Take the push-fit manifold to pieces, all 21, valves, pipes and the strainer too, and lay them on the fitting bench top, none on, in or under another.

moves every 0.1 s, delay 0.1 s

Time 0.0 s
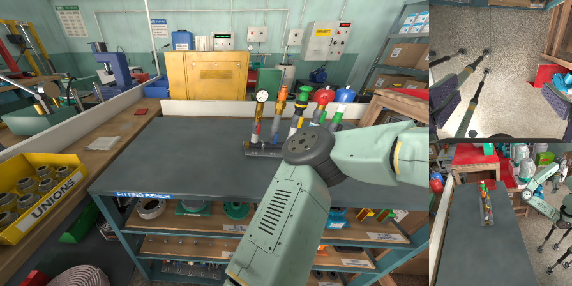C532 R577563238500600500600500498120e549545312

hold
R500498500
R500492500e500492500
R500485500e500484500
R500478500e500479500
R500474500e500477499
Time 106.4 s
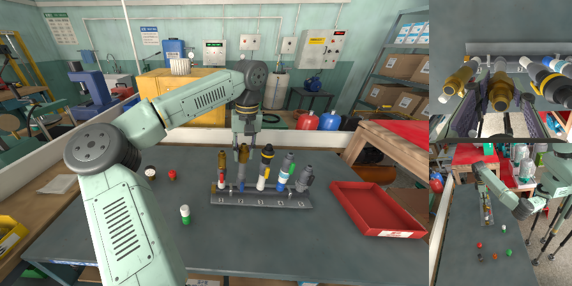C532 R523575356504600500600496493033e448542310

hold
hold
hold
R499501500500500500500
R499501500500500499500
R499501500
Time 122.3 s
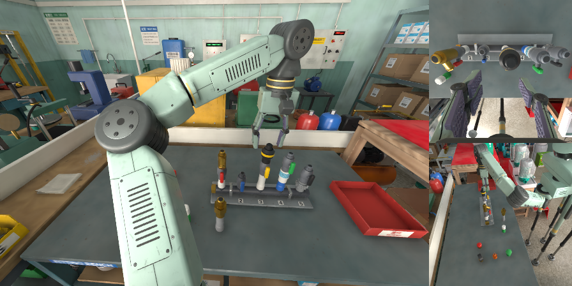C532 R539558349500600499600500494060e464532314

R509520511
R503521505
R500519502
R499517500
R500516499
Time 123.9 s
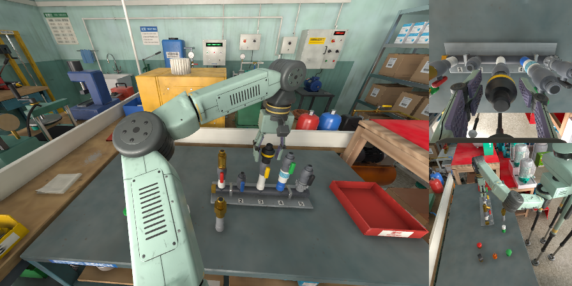C532 R543575355500600500600500494057e464540318

hold
hold
hold
hold
hold
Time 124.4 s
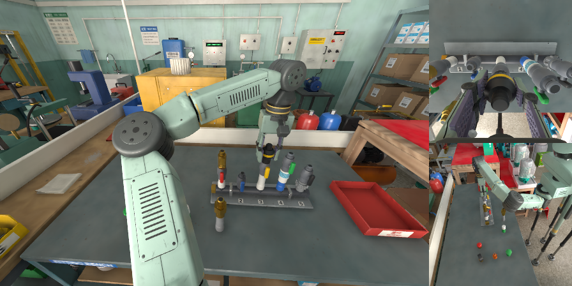C532 R543575354500600500600500494039e464540318

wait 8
R500498500
hold
R500497500
hold
hold
hold
R501497500
hold
hold
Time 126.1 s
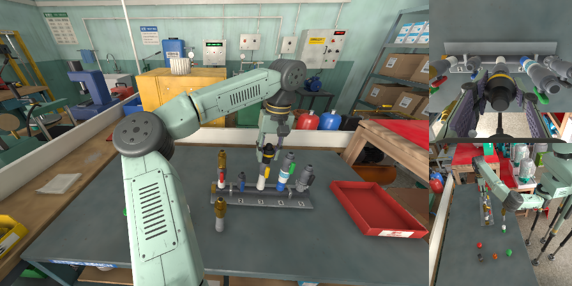C532 R543575354500600500600500494039e464540318

R500496500
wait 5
R500495500
hold
hold
hold
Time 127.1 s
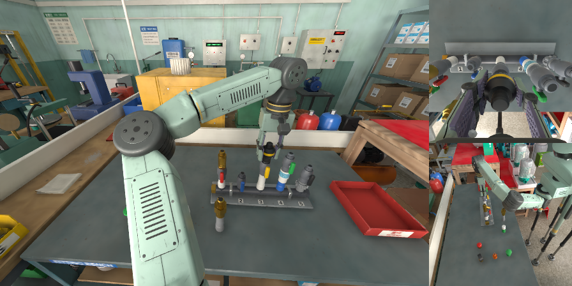C532 R543574355500600500600500494039e464539318

hold
hold
R500498500
R500496500
R500495500
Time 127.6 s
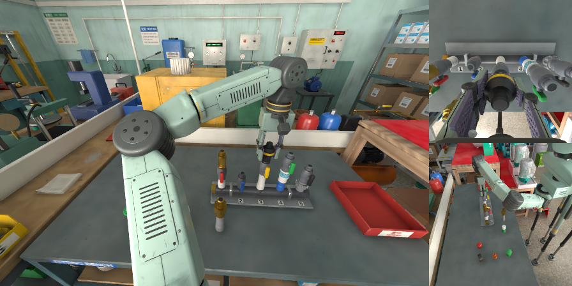C532 R543573355500600500600500494039e464539318

R500494500
R499492500
R499491499
R500494499
R500498500
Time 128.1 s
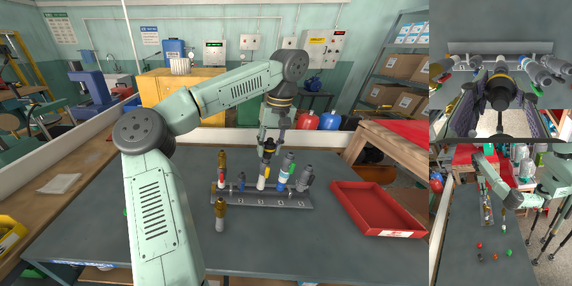C532 R543569354500600500600500494039e465538318

hold
hold
R500495500
R499489500
R495483500
R490480500
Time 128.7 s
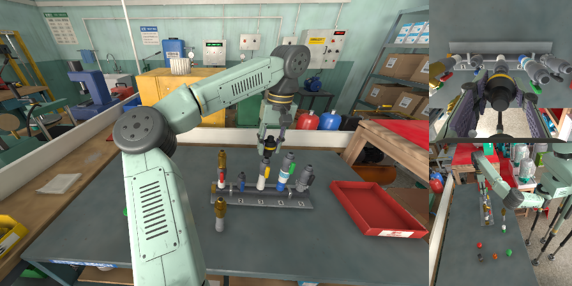C532 R543567354500600500600500494039e466536317

R479485500
R468492499e478498487
R458497500
R452498501
R449498501499498500500
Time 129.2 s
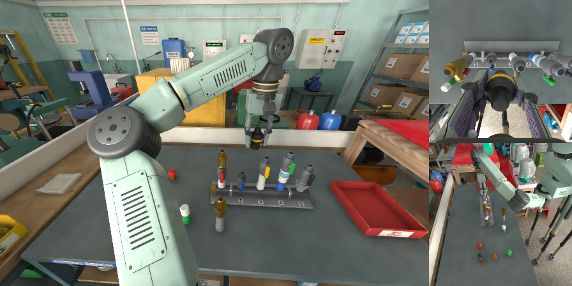C532 R529560354501600500600500494039e457535312

R448499500499497501500
R449501499500497501500
R451503499500497501500e473507478
R452507500500496501500
R452512500500495500500e474505473
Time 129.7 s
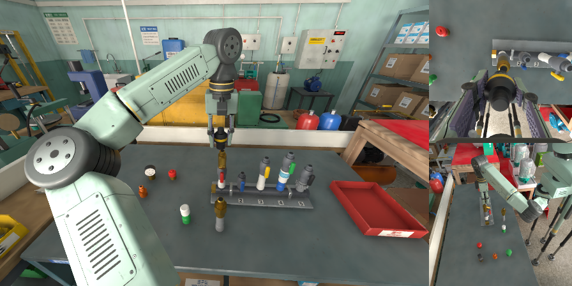C532 R501560354501600500600499498039e440540301

R455520500500495500500e476502470
R457525500500495501500
R460529500500495500500
R460531501500495500500e480517480
R462530501500496500500e485504475
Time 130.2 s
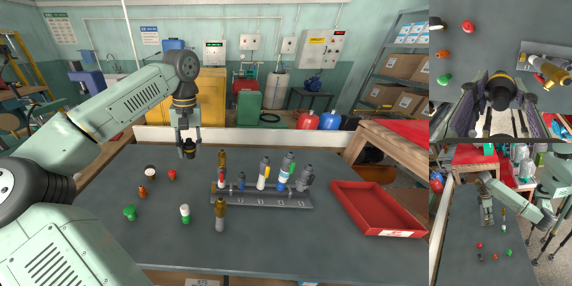C532 R476572354500600500600500508039e426546287

R463530500500496501500
R465533499500496501500
R469537500e487519485
R475538499500499500500
R482536497500499500500
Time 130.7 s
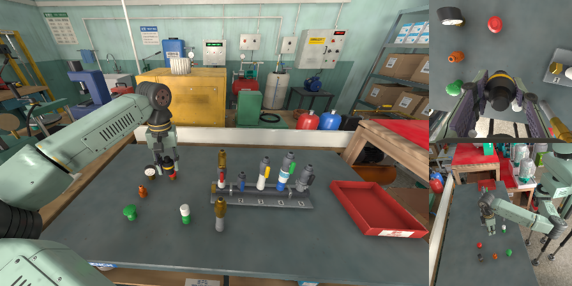C532 R457590355500600500599500514039e419553277

R489534498
R495531500
R498527501
R500524501
R500521500
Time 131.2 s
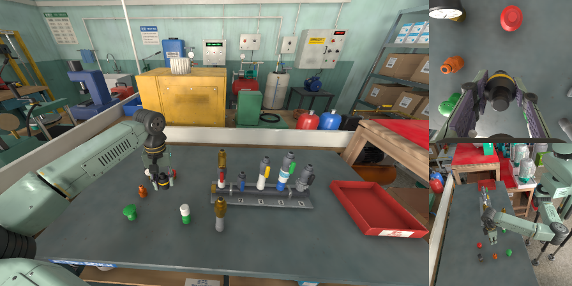C532 R451608354500600500599500515039e415562273

R499517500
R499512500
R500509500
hold
R500501500
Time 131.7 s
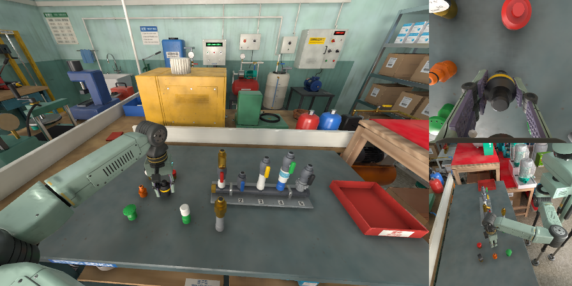C532 R451617354500600500599500515039e414566273

hold
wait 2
R500501500
hold
R500502500
R500502500
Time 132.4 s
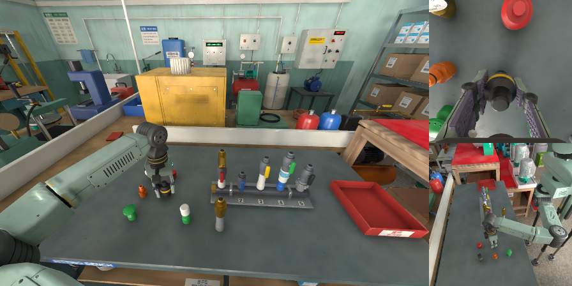C532 R451617354500600500599500515039e414567273

R500502500
R500502500
R501502500
R500500500
hold
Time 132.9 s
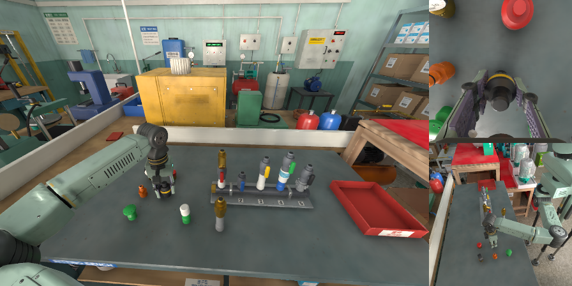C532 R451618354500600500599500515039e414567273

R500500500
hold
hold
hold
R500500500500500500521
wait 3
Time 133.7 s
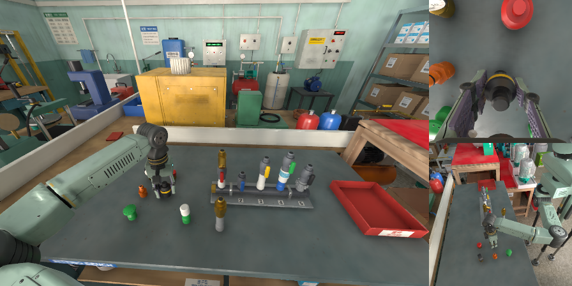C532 R451618354500600500599500515047e414567273

hold
hold
hold
hold
R500495500
R500488500
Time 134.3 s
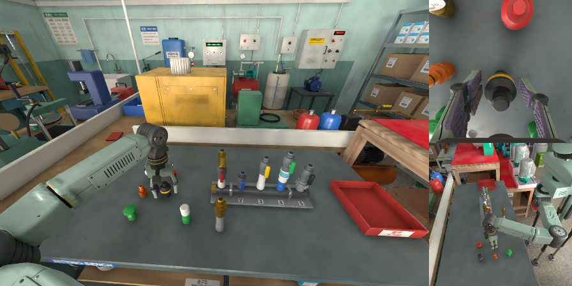C532 R451618354500600500599500515060e414567273

R501481500
R501475500
R500469499
R500464500
R504458500500501500500
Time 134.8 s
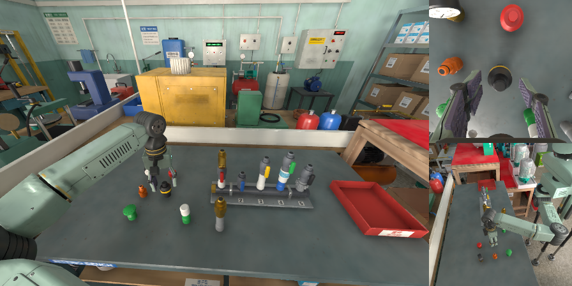C532 R451607354500600500599500515060e415561273

R509453500500503500500
R518457501500504500500
R527463502500505500490
R535469502499506500500
R540472503500507500500
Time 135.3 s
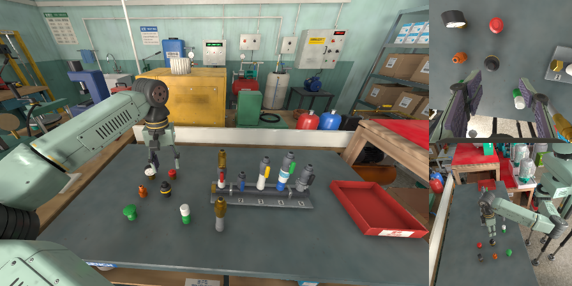C532 R459584355500600500600500510060e420550278

R539476503500507500500
R538476502500506500500
R533478501500505500500e517483515
R531479501500505499500
R531483502500503499500
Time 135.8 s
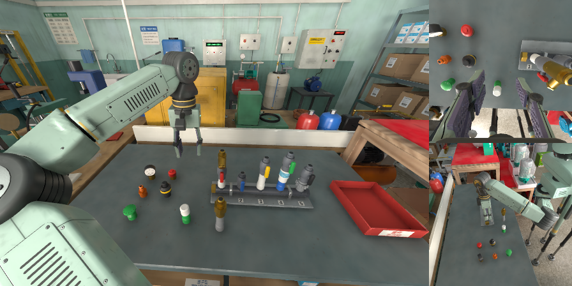C532 R480570355500600500600500498050e429541288

R533488502500502500500
R533494502
R532498502
R529504502
R524509502e510498509
